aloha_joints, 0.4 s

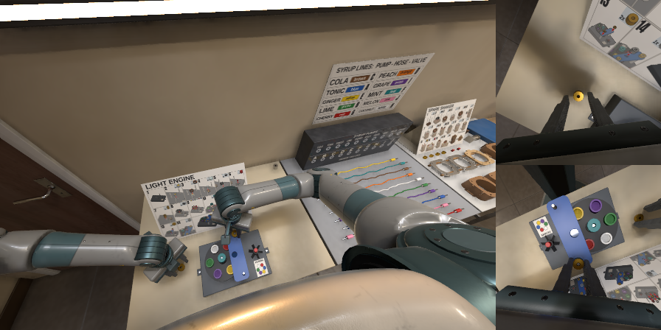R joints 46 21 -82 127 -129 105 129, 353 -33 132, -1 0 -100, 52 86 -1, 25. L joints 63 43 -122 129 -140 69 -39, 320 210 36, 0 0 -100, 63 -77 0, 46. Torso joints 940. Base. Camera 130 -21 811, 62 -18 -76, -28 -96 0
[1.106, 0.749, -2.125, 2.249, -2.441, 1.203, -0.680, 0.36, 0.803, 0.372, -1.438, 2.215, -2.249, 1.837, 2.244, 0.20, 0.940, 0.000, 0.000, 0.000]

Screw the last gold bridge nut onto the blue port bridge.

[1.079, 0.740, -2.127, 2.204, -2.459, 1.177, -0.691, 0.36, 0.804, 0.372, -1.439, 2.216, -2.247, 1.836, 2.240, 0.13, 0.940, 0.000, 0.000, 0.000]
